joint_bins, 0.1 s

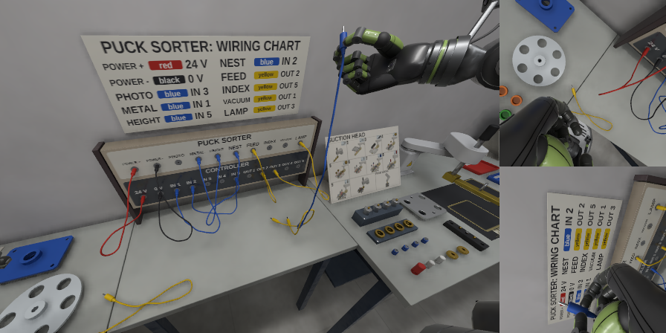R joints 109 89 -66 113 115 -44 128, 434 -296 599, 42 84 33, 80 -18 -58, 0, tips 19 35 106, 19 56 108, 7 45 62, -10 43 56, -22 42 51. L joints 55 91 -31 117 119 -89 105, 348 298 327, -4 -87 -49, -37 -44 82, 14, tips 17 -26 106, 17 -68 108, 7 -44 74, -10 -40 66, -21 -39 59. Torso joints 474. Base. Head -17 36. Camera 105 -26 609, 77 -24 -59, -29 -96 0

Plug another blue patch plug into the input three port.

128 127 129 127 127 127 129 0 128 128 128 128 128 128 128 128 128 128 128 128 128 128 128 128 128 128 128 128 128 128 38 128 128 128 128 128 128 128 128 128 128 128 128 128 128 128 128 128 128 128 128 128
